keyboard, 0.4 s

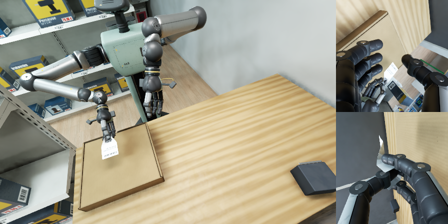R -377 613 406, 29 38 -88, -12 93 36, 0, tips 0 0 142, 23 -6 143, 0 11 150, -23 -5 144. L -122 454 411, -14 82 -55, -21 -57 -79, 30, tips 0 25 145, 23 -23 146, 0 -23 146, -23 -23 146. Base. Camera 805, -9 74 66, 99 12 0

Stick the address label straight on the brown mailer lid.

R> a1 L> a1 x1
